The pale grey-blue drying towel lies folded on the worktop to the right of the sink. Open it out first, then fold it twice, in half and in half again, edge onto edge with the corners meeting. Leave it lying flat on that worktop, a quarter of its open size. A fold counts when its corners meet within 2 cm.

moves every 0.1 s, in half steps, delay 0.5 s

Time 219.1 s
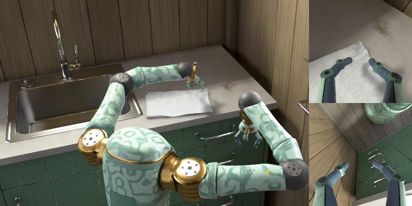C532 R562719527503599510404500527036t500476597i500523597e579701469 L532723638537569562586500449025t500518597i500482597e459688584

R497500501 L496498502
hold
R496498499
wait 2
R467500528504496498500 L458500508499508504500
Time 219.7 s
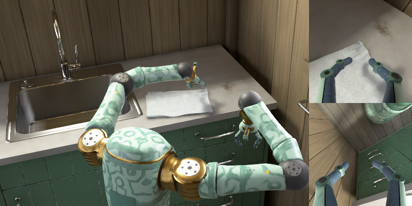C532 R562719528503599510404500527036t500476597i500523597e579701469 L532723639537569562586500449025t500518597i500482597e459688584

R436502556508490498500 L421502521500516507500
R421502567508488498500e500482582 L403502529499520509500
R423502564508488498500 L406502525499522509500
R424502562510488500500 L408502525500522510500
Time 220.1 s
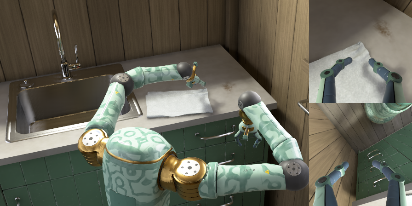C532 R561719528503599510404500527036t500476597i500523597e579701469 L532723639537570562586500449025t500518597i500482597e459688584

R423502564510488500500 L411502524500520510500
R425504565510488500500 L416506520499518509500
R426504563510488500500 L421510514500516507500
R426502563508488498500 L428514509500516507500
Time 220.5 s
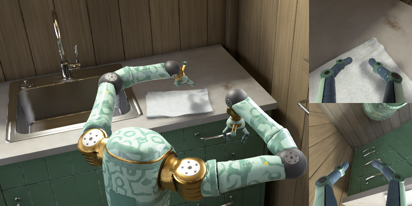C532 R549719539503599515402500520036t500476597i500523597e579697485 L517723644540572557579504439025t500518597i500482597e442689587

R426502563508488498500e456488579 L432516507500516507500
R427504562510490500500 L435516507500516507500
R432504561510490500500 L433516506500514507500
R441508559507492500500 L433518506498514506500
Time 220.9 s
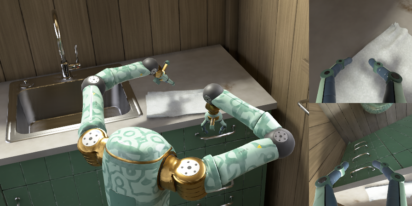C532 R535720552502598521401499513036t500476597i500523597e576696500 L500724649543574551570508429025t500518597i500482597e432691587

R449510557507494500500 L439516505498514506500
R455510556507496500500 L463508501
R456510557507496500500 L489500498502504501500
R456512557
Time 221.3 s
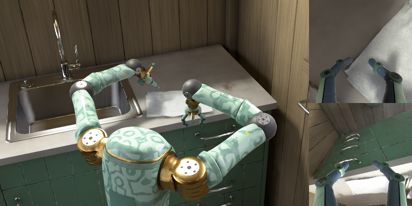C532 R519721566501596527400500504036t500476597i500523597e567693517 L485728651545577546561512421025t500518597i500482597e421695586

R456512557504496501500
R455512556507496500500
R456510555507496500500
R455510556506496502500e439504529
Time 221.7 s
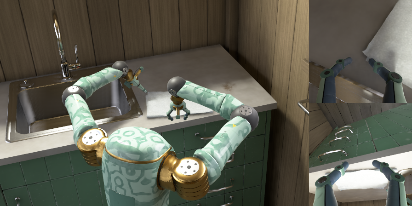C532 R507723580500595532400500499036t500476597i500523597e557694529 L473732653545579541553513416025t500518597i500482597e415698584

R456510557506496502500
R457512556506496499500
R458512551506496499500
R474506531
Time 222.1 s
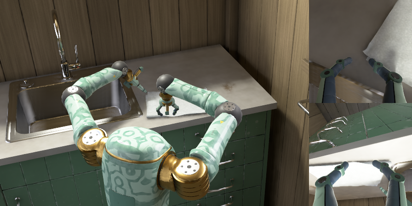C532 R497726593499593536400500497036t500476597i500523597e545696537 L473732653546579542552514416025t500518597i500482597e415698584

R493500507
hold
L501498496
hold
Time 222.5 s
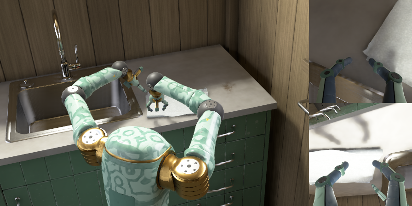C532 R488729606498592539400500494036t500476597i500523597e531697543 L473732653546579542552514416025t500518597i500482597e415698584

hold
L502498497
R503498495 L503498495
hold
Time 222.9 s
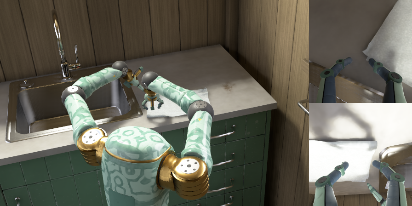C532 R484730611497591540400500493036t500476597i500523597e526698545 L473732653546579542552514416025t500518597i500482597e415698584

hold
hold
R503504499500502500500 L499506497
R503510502500504500500 L500514500
R504514505502504501500 L500516500
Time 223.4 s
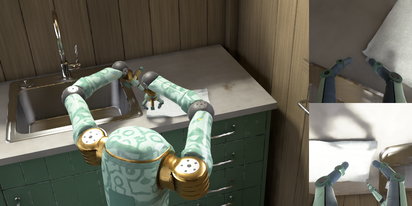C532 R485730611497591541400500493036t500476597i500523597e526698545 L474732652546579542552514416025t500518597i500482597e415698584

R505514503502504501500 L501516498
R504508501 L501512496
R501502498500502500500 L501510496
hold
hold
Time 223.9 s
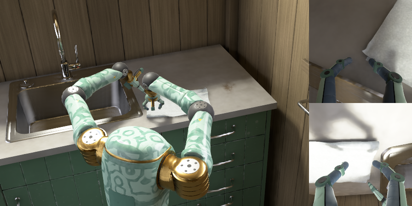C532 R485731611498591540400500494036t500476597i500523597e526699545 L473734653546579542553514416025t500518597i500482597e415699584

hold
R501508496
R501516496
R502514494
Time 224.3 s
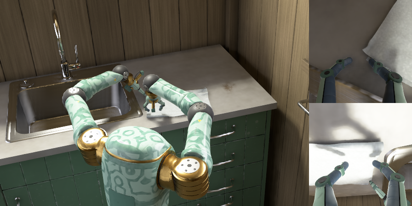C532 R485733612498591541400500496036t500476597i500523597e526700545 L474736653546578542553514416024t500518596i500482597e415700584

R501508491
R502504487
R501502484
R501500484
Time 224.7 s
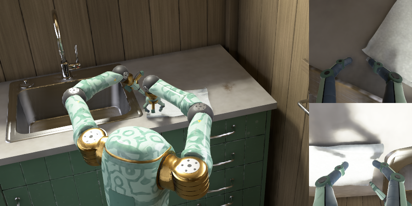C532 R485735612498591541400500496036t500476597i500523597e525700545 L474736653546578542553514416024t500517596i500482597e415700584

R501498484
R501498488
Lt500501501
hold
